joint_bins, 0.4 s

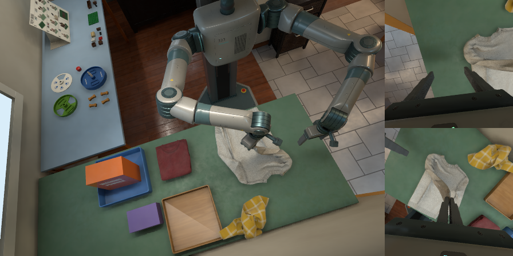R joints 110 22 -104 88 109 -85 35, 646 -89 274, 0 0 -100, 46 -89 0, 5. L joints 94 35 -97 86 93 -85 48, 681 215 153, -1 0 -100, -5 -100 0, 97. Torso joints 687. Base. Camera 898 -292 1244, -40 -4 -91, 27 95 -16

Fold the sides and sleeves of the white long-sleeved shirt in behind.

127 128 128 129 127 129 129 12 122 98 129 84 128 130 115 194 131 128 128 128
